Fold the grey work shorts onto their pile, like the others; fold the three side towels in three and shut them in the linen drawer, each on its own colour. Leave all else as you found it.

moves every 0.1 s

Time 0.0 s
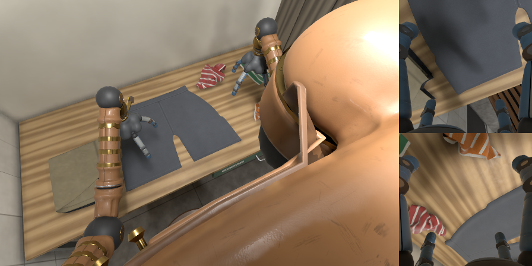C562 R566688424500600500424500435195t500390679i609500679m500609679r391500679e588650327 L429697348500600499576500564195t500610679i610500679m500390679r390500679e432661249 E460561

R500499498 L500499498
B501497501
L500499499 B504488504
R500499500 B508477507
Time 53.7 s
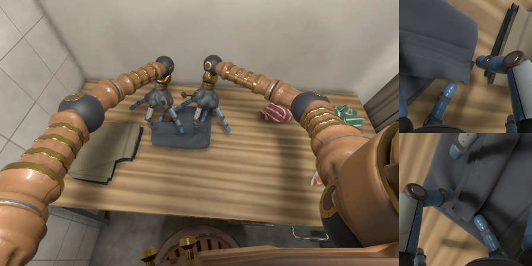C558 R503697389480588457537547580056t500462678i646500658m500538679r354500658e590620346 L448698390475588460463453420056t500538679i646500658m500462678r355500658e423603327 E485557

R504492509 L504491509500500499500
R505484510502499499500 L504483511502500499500
R505478509505499498500 L503477509505500498500
R503472505507500497500e508483507 L500472505507500497500e475486501
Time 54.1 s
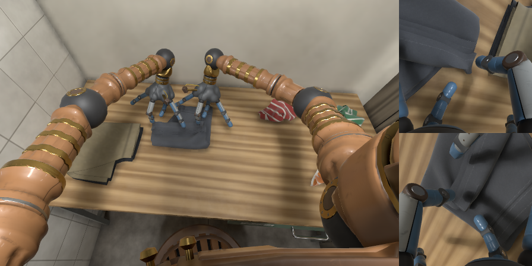C558 R505691394482590460537544582056t500462678i646500658m500538679r354500658e591616347 L449691395476590463462457418056t500538679i646500658m500462678r355500658e424599328 E485557

R501471499509500496500 L499472501509500496500e464487498
R500481495512500495500 L499481496511500494500e457495491
R500493491514501495500 L500493490513500493500
R498498483515500495500 L501498483514499493500
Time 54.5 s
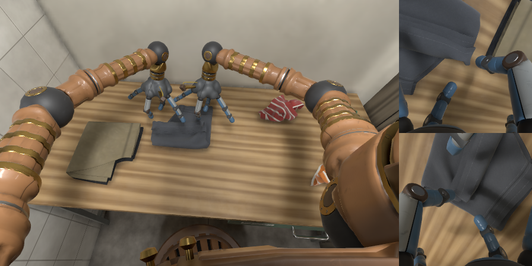C558 R506683393488597477540526588056t500462678i646500658m500538679r354500658e599611348 L450683395483596480459474412056t500538679i646500657m500462678r355500658e403596325 E485557

R498499476515500495500 L500499477514499493500
R498499471513500496500 L500499473512500493500
R499500467511500497500e512502492 L500500471510500494500e464512473
R498500467510500497500 L499500472509500495500e469510474
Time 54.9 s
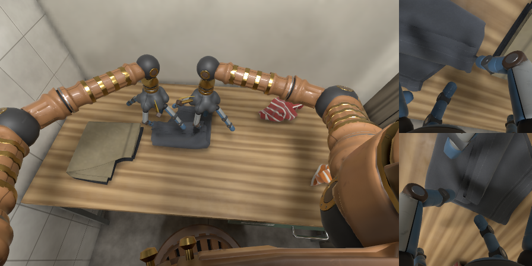C558 R506683382494600498541504591056t500462678i646500658m500538679r354500658e606612344 L451683385492600499458496409056t500538679i646500657m500462678r355500658e383602312 E485557

R497500468509500497500 L499500472508500496500e472511474
R496501468508500497500 L499500472508500496500e475512475
R496501470508500498500 L499500473507500496500e478511476
R497500475506500498500 L500500478505500497500
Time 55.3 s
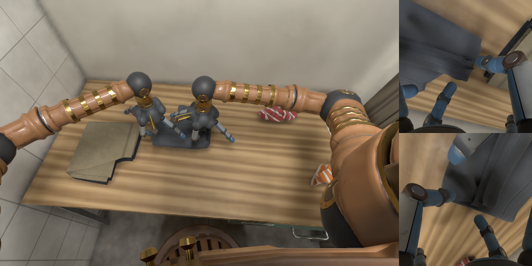C557 R504684369498599512541490590056t500462678i646500658m500538679r354500658e608614342 L451683374498599513458511410056t500538679i646500657m500462678r355500658e371607300 E485557

R499500481503500498500 L500500484503500498500
R500500490501500499500 L500500492
hold
hold
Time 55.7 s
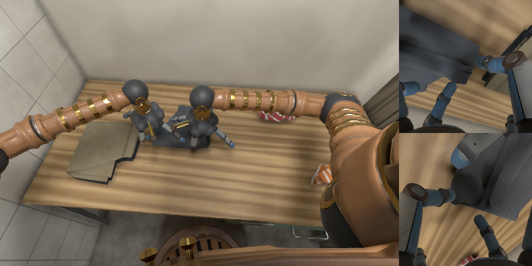C557 R504684364499599515541486590056t500462678i646500658m500538679r354500658e608615341 L451684370500599516459514410056t500538679i646500657m500462678r355500658e368608297 E485557

R500499499
R500499498
hold
R500499497
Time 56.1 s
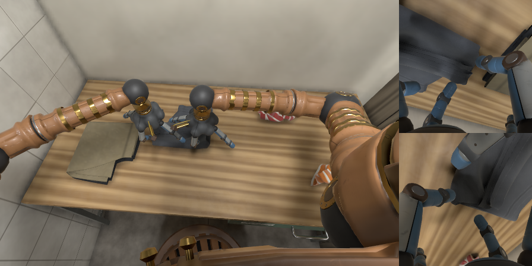C557 R504684364499599515541486590056t500462678i646500658m500538679r354500658e608615341 L451684370500599515459514410056t500538679i646500657m500462678r355500658e368608297 E485557

hold
R500500499
hold
hold
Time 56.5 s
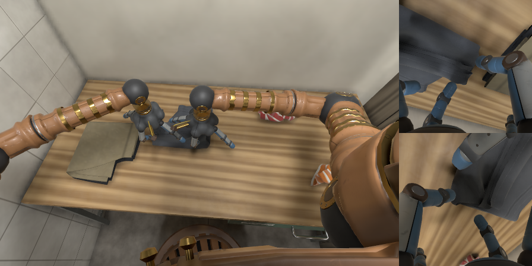C557 R504684364499599515541487590056t500462678i646500658m500538679r354500658e608615341 L451684370500599515459514410056t500538679i646500657m500462678r355500658e368608297 E485557

R501503498 L501504496t500496500m500504501
R501508497 L502508493t500493497i498500502m500508497r501500502
R501513495 L504513491501500500500t500497499i500501500m500501500r499500500
R502517493 L505518490t500496499i499500500m500505499r501500501
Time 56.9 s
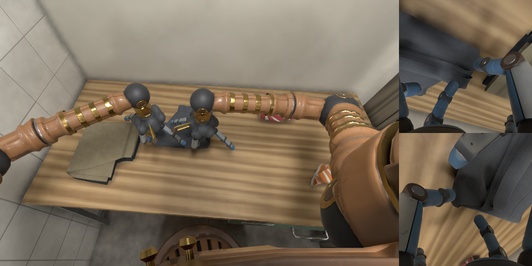C557 R505688363499599515541487590056t500462678i646500658m500538679r354500658e608617340 L452687368500599516459514410046t500533678i645500658m500467677r354500658e368611296 E485557

R502519494e501506495 L504520491t500491497i495500504m500513495r503500503
R502520496e501505496 L502520493t500501500i501500499m500501500r500500499
R501521497e499507496 L500521496t500505502m500495502r499500499
R500521498 L499520499
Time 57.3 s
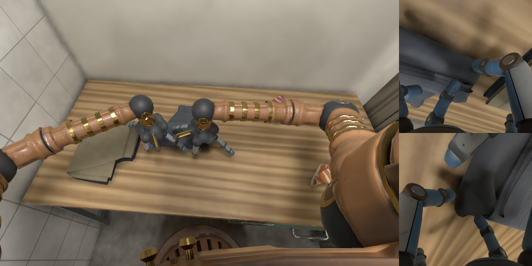C557 R505697362500599515541486590056t500462678i646500658m500538679r354500658e608620337 L453697366500599516459514410042t500532678i644500659m500470677r356500659e369616294 E485557

R500516499 L499516499
R500511500 L500510499
R500505499 L500504499
Le501497504
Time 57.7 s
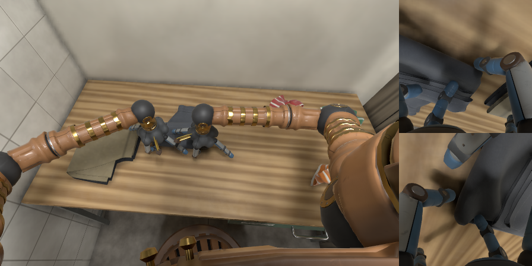C557 R505703362499599515541487590056t500462678i646500658m500538679r354500658e608623336 L453702366500599516459514410048t500534679i645500658m500466678r354500658e371618292 E485557

R500499499
hold
hold
hold
R500499500
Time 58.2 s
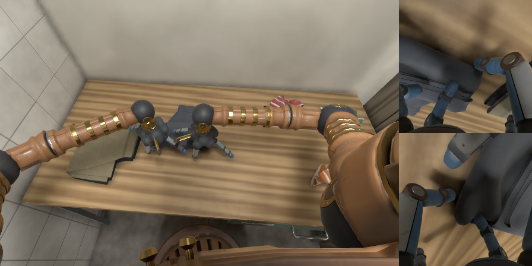C557 R505703362499599515541487590056t500462678i646500658m500538679r354500658e608623336 L453702366500599516459514410048t500534679i645500658m500466678r354500658e370617293 E485557

hold
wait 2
R500500499 L500500499
R500501500 L500502500
R500502500 L500503500
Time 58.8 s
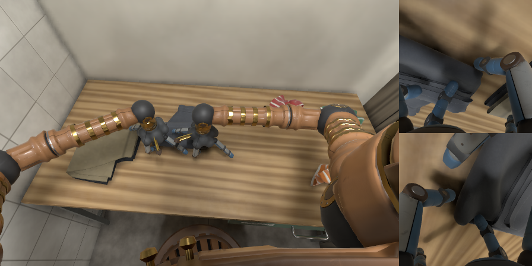C557 R505703362499599515541486590056t500462678i646500658m500538679r354500658e608623336 L453703366500599516459514410048t500534679i645500658m500466678r354500658e370617293 E485557

R500503499 L500502499
R500503499 L500502499
R500502500 L500502500
R500502500 L500502500
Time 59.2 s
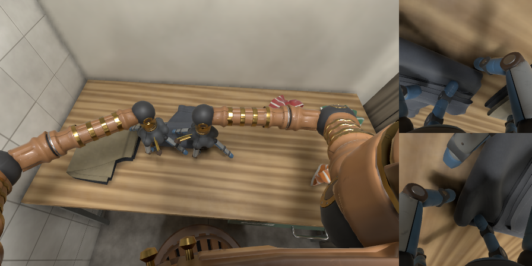C557 R505704362499599515541487590055t500462678i646500658m500538679r354500658e608623336 L453704366500599516459514410048t500534679i645500658m500466678r354500658e371618293 E485557

R500503499t500500501m501500500 L500503500
R500502499501500500500 L500503500m500499501
R500502500 L500503500
Rt500498501
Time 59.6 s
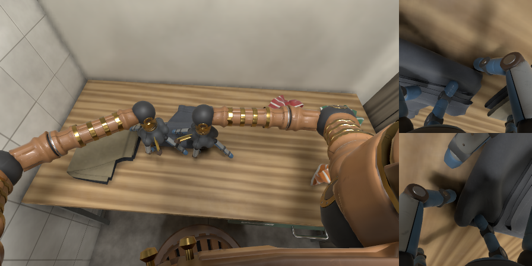C557 R505704362499599515541487590054t500464678i646500658m500538679r354500658e608624336 L453704366500599516459514410047t500533678i645500658m500466679r354500658e371618294 E485557

R500503501 Lt500502501
hold
Rt500497502 L500503500501500500500
hold
hold
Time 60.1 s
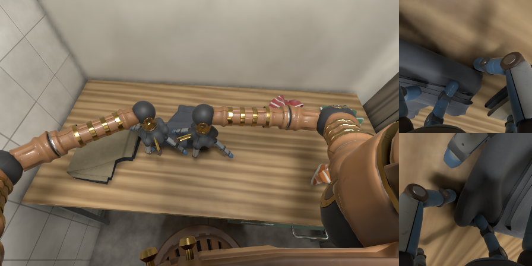C557 R505704363499599515541487590054t500464678i646500658m500538679r354500658e608624336 L453704367499599516458514410047t500533678i645500658m500466679r354500658e371618294 E485557

R500503500500500500500t500496502 L500503500499500501500
R500502500497500501500 L501503500497500502500t500503502m499498501
R501502500497500502500m500501501 L501502500497500502500
R500502500 L500502500
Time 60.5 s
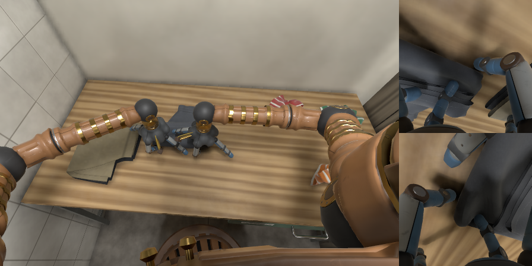C557 R505704362497599511541491591054t500463679i646500658m500537679r354500658e609623335 L453704366497599512458510410047t500534679i645500658m500467678r354500658e373617296 E485557

R500502499500500500500 Lt500503501
Rt500496501
Lm500496501
hold
